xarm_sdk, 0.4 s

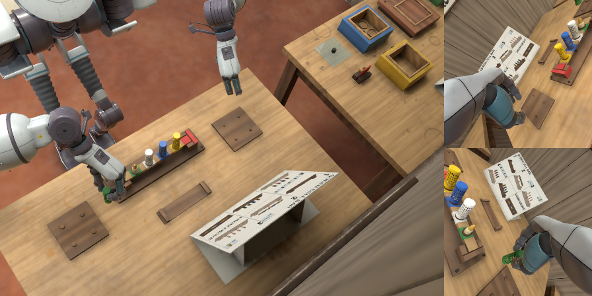R 683 -136 162, 22 -22 -95, 84 54 7, 16, tips 21 37 153, 30 72 154, 6 75 154. L 567 391 190, 15 22 -96, -93 37 -7, 32, tips 21 -32 153, 30 -84 154, 6 -84 154. Base. Camera 1194 -291 1449, -31 36 -88, 57 81 14
right.set_servo_cartesian([682.8, -136.4, 161.7, 175.5, 17.6, 121.4])
right.set_gripper_position(115)
right.move_thumb(21.4, 37.0, 152.9)
right.move_index(30.1, 72.2, 154.2)
right.move_middle(6.0, 74.7, 154.0)
left.set_servo_cartesian([566.9, 391.5, 189.6, -176.1, 14.8, -110.7])
left.set_gripper_position(230)
left.move_thumb(21.1, -31.6, 153.0)
left.move_index(29.9, -83.9, 154.1)
left.move_middle(5.8, -84.5, 154.0)
base.move(0.0, 0.0, 0.0)

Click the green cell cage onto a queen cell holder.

right.set_servo_cartesian([647.5, -57.9, 192.2, 175.7, 17.6, 120.3])
right.set_gripper_position(8)
right.move_thumb(22.4, 50.9, 149.0)
right.move_index(29.7, 64.9, 151.7)
right.move_middle(6.3, 71.1, 152.4)
left.set_servo_cartesian([567.2, 391.3, 189.9, -176.0, 14.8, -110.7])
left.set_gripper_position(232)
left.move_thumb(21.1, -31.3, 153.0)
left.move_middle(5.8, -84.4, 154.0)
